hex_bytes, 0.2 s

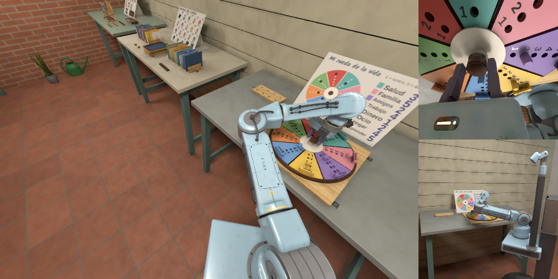R 470 529 441, 0 100 0, 48 0 -88, 40. Base. Camera 1448, 0 76 65, 100 0 0

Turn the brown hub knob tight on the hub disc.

8617F07F57FF7FD28971E800800800
